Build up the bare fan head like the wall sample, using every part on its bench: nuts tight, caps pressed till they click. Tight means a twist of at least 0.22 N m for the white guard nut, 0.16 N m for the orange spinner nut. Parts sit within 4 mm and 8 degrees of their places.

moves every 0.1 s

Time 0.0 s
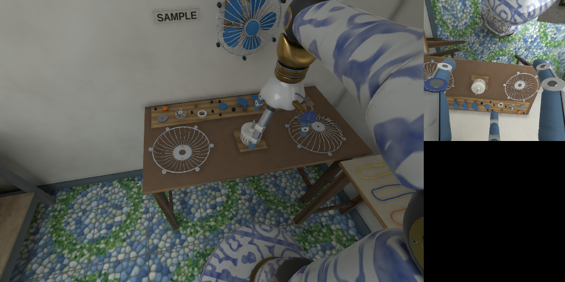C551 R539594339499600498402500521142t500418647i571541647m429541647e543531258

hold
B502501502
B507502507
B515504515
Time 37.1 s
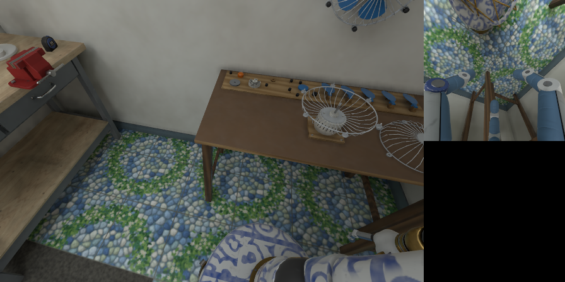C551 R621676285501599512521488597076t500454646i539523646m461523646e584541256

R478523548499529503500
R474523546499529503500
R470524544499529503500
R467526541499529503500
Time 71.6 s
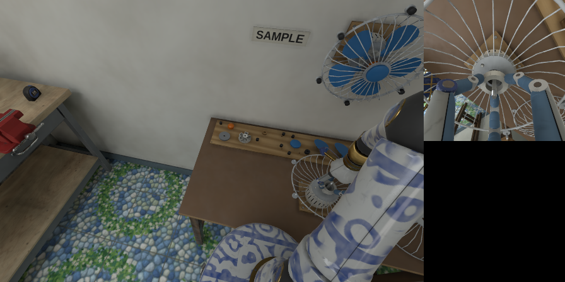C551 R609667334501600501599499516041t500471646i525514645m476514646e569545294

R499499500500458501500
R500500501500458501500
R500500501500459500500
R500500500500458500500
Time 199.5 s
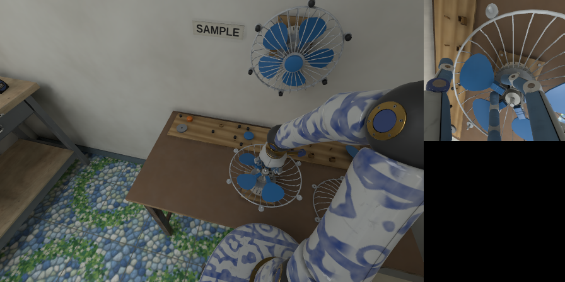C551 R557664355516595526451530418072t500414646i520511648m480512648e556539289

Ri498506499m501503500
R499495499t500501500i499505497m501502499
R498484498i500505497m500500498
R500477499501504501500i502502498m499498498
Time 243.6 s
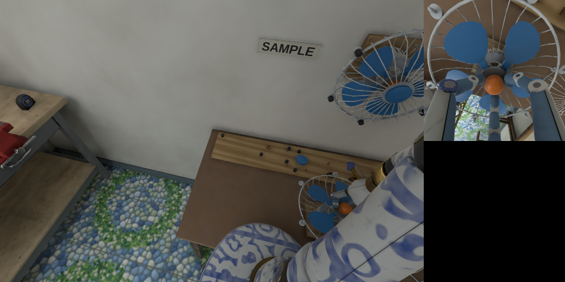C551 R610658310501600502593499463043t500470647i525515647m475515647e562536278

R500500500500444500500
R500499500500444500500
R500499500500444500500
R501500500500444500500
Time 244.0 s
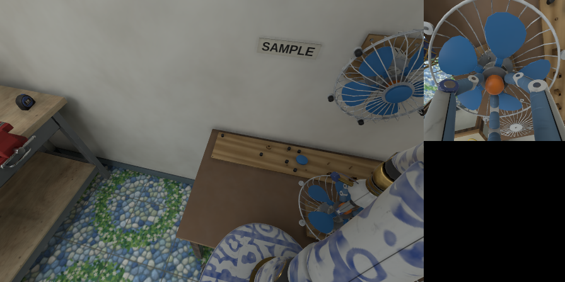C551 R609658310500600502585499553043t500470647i525515647m475515647e564536276

R501500500500444500500
R500500500500444500500
R500500500500445500500
R500500500500444500500
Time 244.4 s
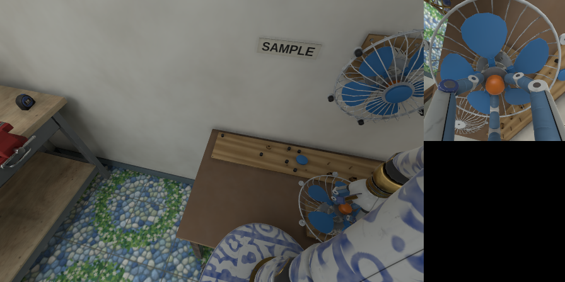C551 R609658309499600501528499596043t500470647i525515647m475515647e565536274

R500500500500444500500
R500500500500444500500
R500500500500445500500
R500500500500445500500
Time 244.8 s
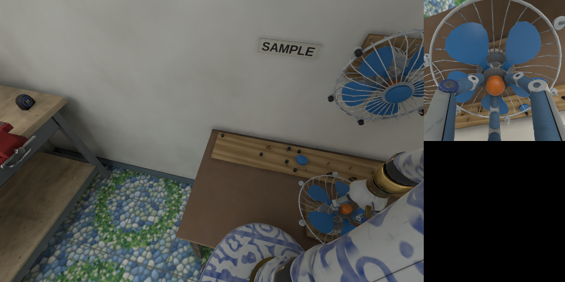C551 R609658309498600500448499586043t500470647i525515647m475515647e567536272

R500500500500444500500
R500499500500444500500
R500499500500444500500
R500500500500444500500
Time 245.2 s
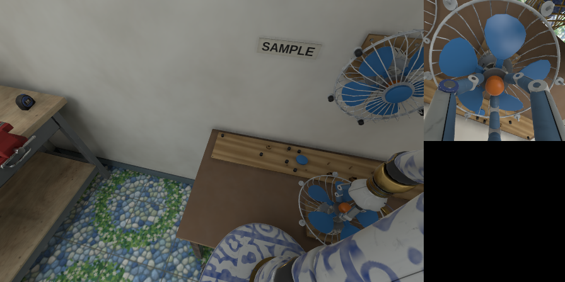C551 R609658309499600498400499509043t500470647i525515647m475515647e569536270

R500500500500444500500
R500499501500444500500
R500499500500447499500e506501492
R500500500500458500500e513502485
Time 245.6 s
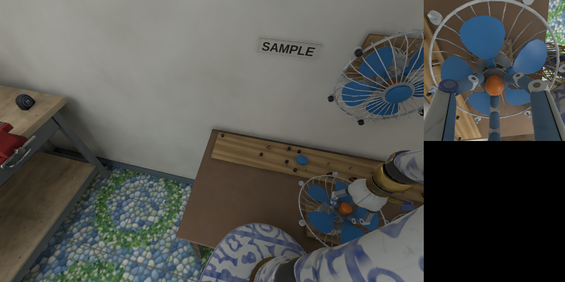C551 R610658309501600498424499435043t500470647i525515647m475515647e571536268

R500500500500472500500e519504479
R501500500501486500500
hold
hold
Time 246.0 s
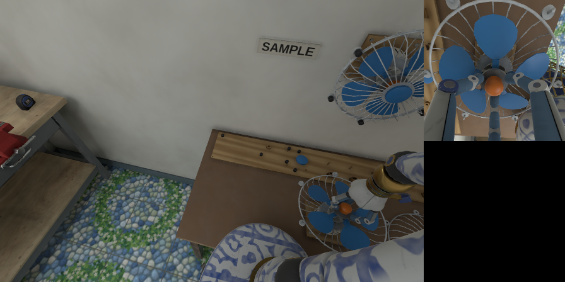C551 R610658309501600499437500422043t500470647i525515647m475515647e576538262

hold
R500499500t500504500i497498500m502498500e502501497
R499499500t500506500i496497500m504497500e503501496
Rt500506500i495497500m504497500
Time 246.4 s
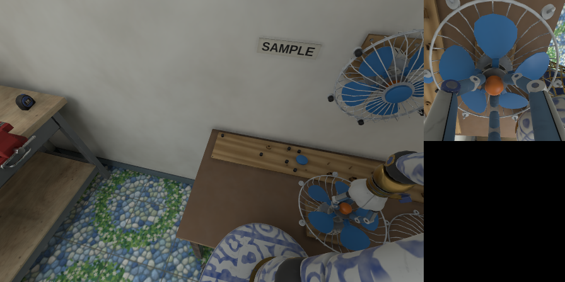C551 R610658309501600499437500422036t500474647i523513647m477513647e576538261

Rt500506500i495497500m504497500
R499499500t500506500i495497500m505497500
Rt500504500i495497500m501500500
Rt500503499i498499499m502499499
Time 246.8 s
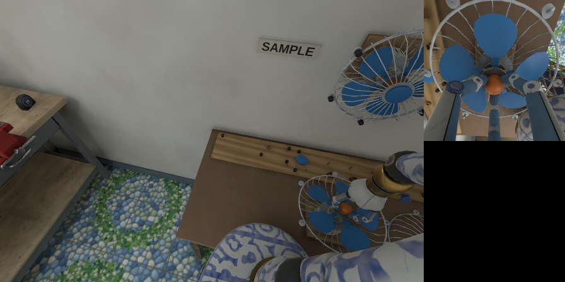C551 R610658309501600499437500423030t500477648i519511648m479512647e576538261

R500500500500502500500t500514494i485491492m516491492e503501497
R499500500500514500500t500524487i473484482m528484482e505502495
R500500499500528500500t500524487i473485482m527484483
R500499499500541500500t500524487i472485481m527483482
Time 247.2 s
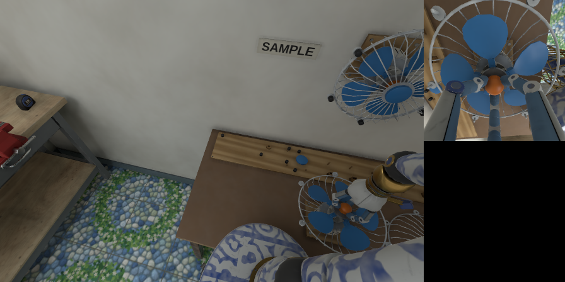C551 R610658309501600499418500443026t500479647i518510646m481511646e577538260

R500499499500551500500t500526485i469483478m530482479
R500499499500555500500t500529483i466481474m533480476
R500499499500556500500t500530482i465480473m535480474
R499499499500556500500i465480472
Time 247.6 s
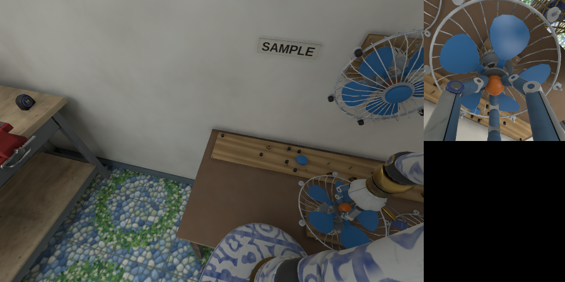C551 R609658308500600499401500510026t500480646i518511646m481510646e574537264

R499499499500556500500
R500499500500556501500
R500499500500556501500
R500499500500556500500
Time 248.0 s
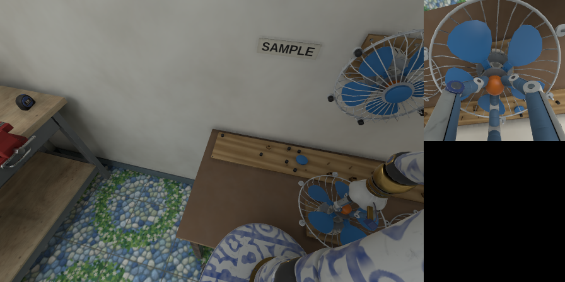C551 R609658309498600500441499581025t500480646i518511646m481511646e571537267

R500499500500556500500
R500498500500556500500
R500498501500556500500
R500498500500555500500
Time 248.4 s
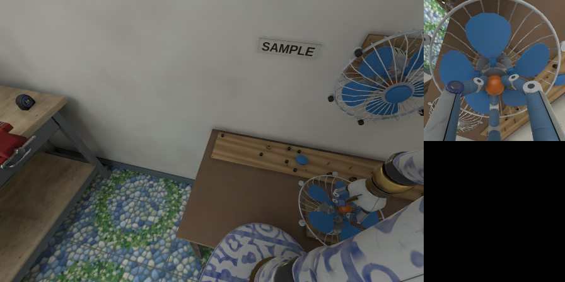C551 R608658309499600501520499598025t500480646i518510646m481511646e569536269

R500498500500556500500
R500498500500556500500
R500498500500556500500
R500498500500556500500
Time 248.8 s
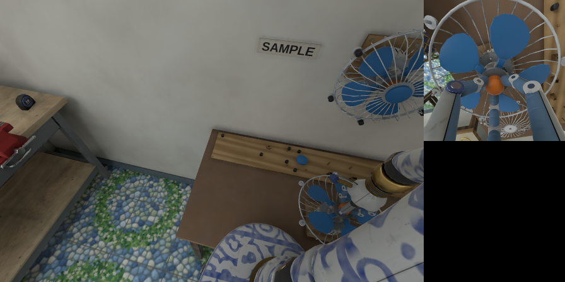C551 R609658310500600502591499542025t500480646i518510646m481511646e567536272

R501498500500556500500
R501498500500556500500
R501498499500555500500
R501498499500555500500
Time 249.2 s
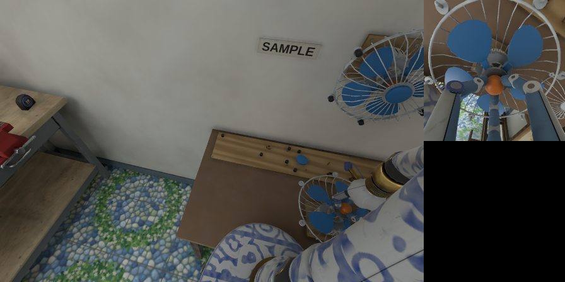C551 R609658310501600501592500462025t500480646i518510646m482510646e566536274

R501498500500556500500
R501498500500556500500e498500501
R501498499500556499500
R500498499500556499500
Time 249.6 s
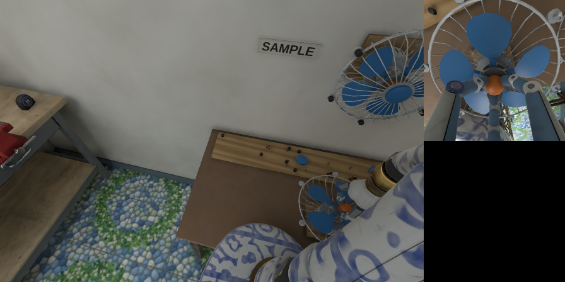C551 R610658310502600500534500406025t500480646i518510646m481510646e564536275

R500498499500556500500i465480472m535482475
R501498499500556500500
R501498499500556500500
R500498499500556500500
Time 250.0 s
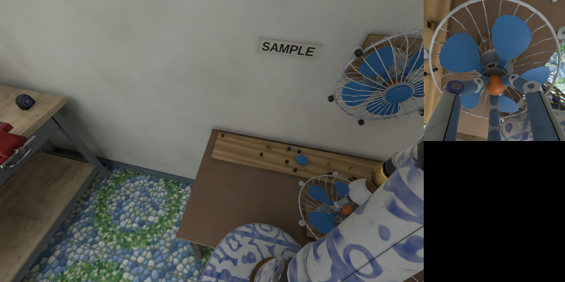C551 R610658309501600499463500407025t500480646i518510646m481510646e563536277

R500498499500554500500
R500499499499542500500e487502516
R500499499499528500500e481505525
R500498500500514500500
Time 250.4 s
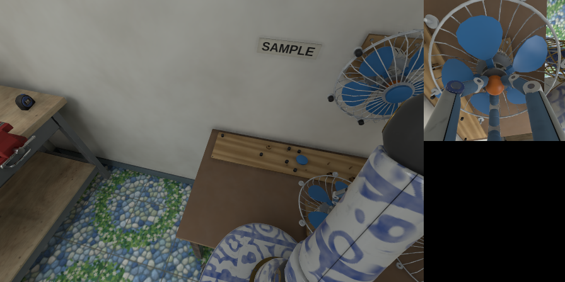C551 R610658309500600498415499447025t500480646i518510646m481510646e558537284

Re494501507
Rt500524487i470482479m529485481
Rt500522488i472483481m528487483
Rt500518491i477486486m523489487
Rt500507497i491495496m508496496
R501499500t500499500i500501500m500500501
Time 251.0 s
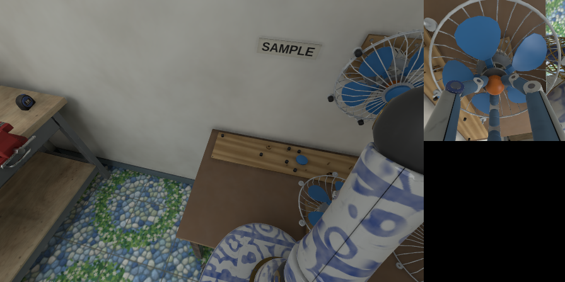C551 R610659309500600499413499450028t500479646i519511647m480511646e557538286

Rt500499500i501501500m499500500
Rt500498500m499500500
Ri501500499m499500499
Rt500494499i504502499m496502499
Rt500494500i506503500m494504500
Rt500494500
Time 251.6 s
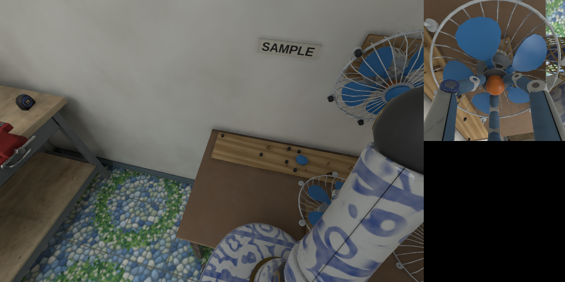C551 R610658309500600499413500450038t500473646i523514646m476513646e557538286

Ri503501500m498502500
R500500499500498500500i501500500e497501503
R499500499500486500500m501499500e497501502
R499500500500472500500
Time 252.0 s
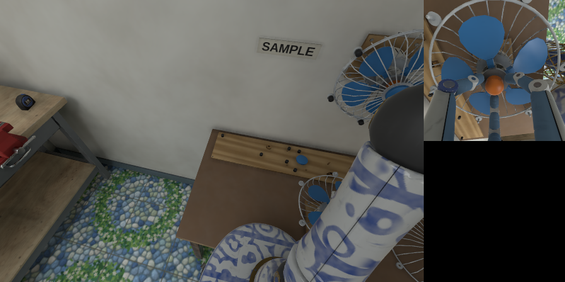C551 R610658309500600499418499443044t500471646i526515646m474515646e556538286

R499499500500458500500
R500499499500449500500
R500500500500445500500
R500500500500445500500
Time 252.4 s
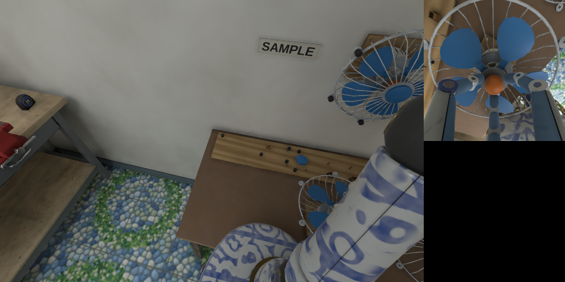C551 R610658309501600499484499401043t500470646i526515646m474514646e558537283

R500500500500445500500
R500499500500444500500
R500499500500444500500
R500499500501444500500
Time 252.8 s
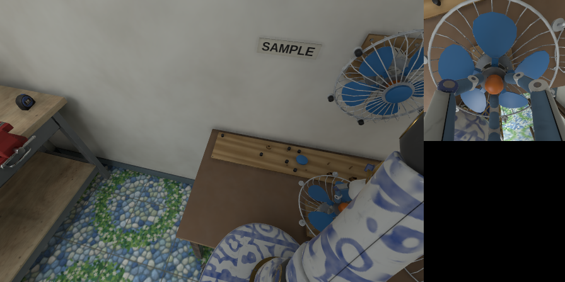C551 R610658310502600500554499416043t500470646i526515646m474514646e560537280

R499500500501444500500
R500500499500444500500
R500500499500445500500
R500499499500445500500
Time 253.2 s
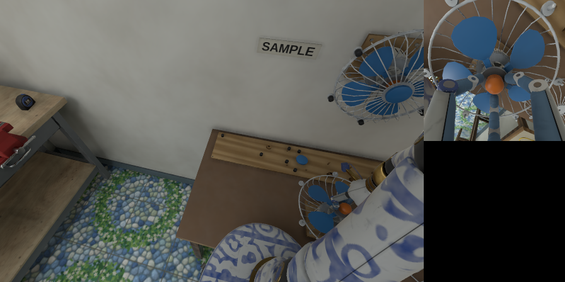C551 R609658310501600502600499494043t500470646i526515646m474514646e562536278

R500499500500444500500
R500500500499444500500
R500501500499445500500
R500500500500444501500
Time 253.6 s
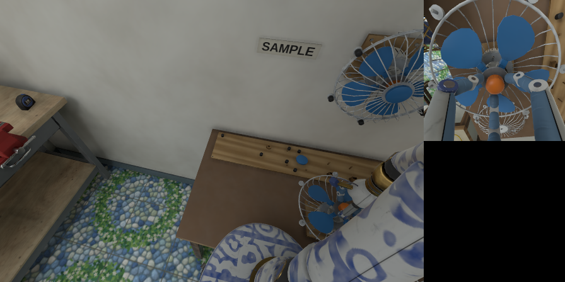C551 R609658310500600501572499569043t500470646i526515646m474514646e563536276

R500500500500444501500
R500500499500444500500
R500500500500444500500
R500500500500444500500
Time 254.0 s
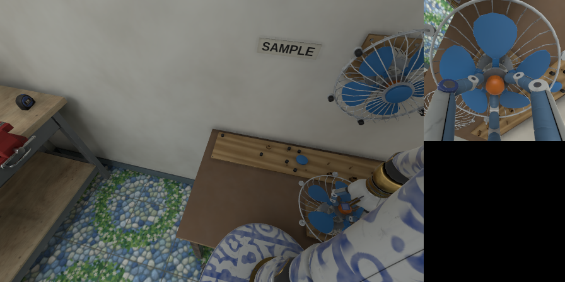C551 R608658309498600501508500600043t500470646i526515646m474514646e565536274

R500500500500444500500
R500500500500444500500
R500500500500444500500
R500500500500444500500
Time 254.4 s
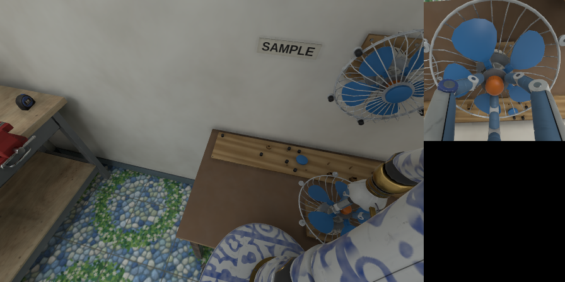C551 R609658309498600499431500573043t500470646i526515646m474514646e567536272

R500500500500444500500
R501500500500444500500
R501500500500445500500e507501493
R500500500500444500500
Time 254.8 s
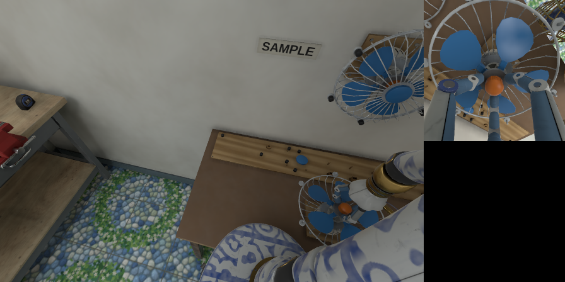C551 R609658308500600498401499488043t500470646i526515646m474514646e569536270

R499500500500444500500
R499500501500447500500
R500500500500458500500e512502486
R500500500501472500500e520504478
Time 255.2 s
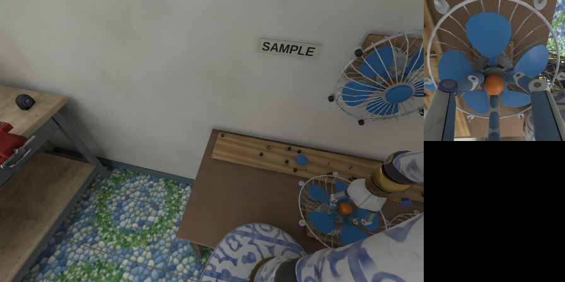C551 R609658309501600498428499431043t500470646i526515646m474514646e572537266

R501500499501486500500
hold
hold
hold
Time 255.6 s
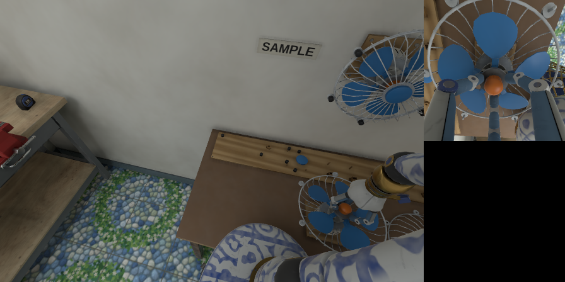C551 R610659309501600499437500422043t500470646i526515646m474514646e576538263

R500499500t500502500i498499500m502499500e503501496
Rt500504500i496498500m504498500e504502495
Rt500504500i496498500m504498500
Rt500504500i496498500m504498500
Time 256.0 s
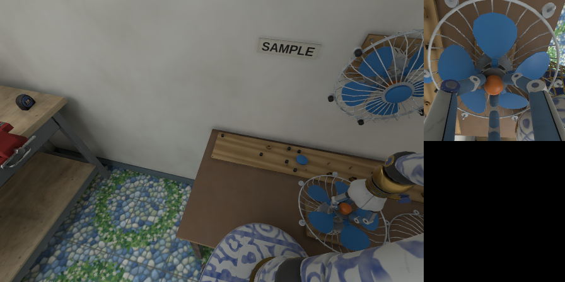C551 R610658309501600499437500422036t500474646i523513646m478513646e576538261

Rt500504500i496498500m504498500
R500499500t500504500i496498500m504498500
Rt500502500i496498500m504498500
R500499500500502500500t500501500i499500500m501500500e503501497
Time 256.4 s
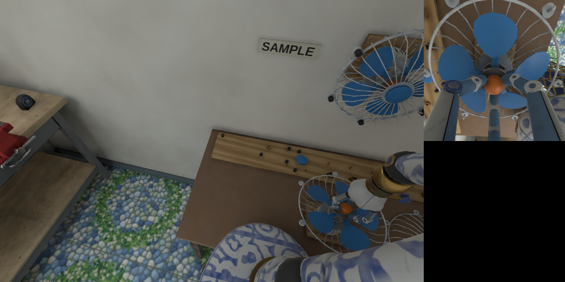C551 R610658309501600499437500423030t500476647i520511647m480511647e576538261

R500500500500514500500t500512495i486492493m514492493e504501496
R500500500500528500500t500523488i473484482m527484482
R500499500500541500500t500524487i472484481m529482480
R500499500500551500500t500522489i473485483m526483482
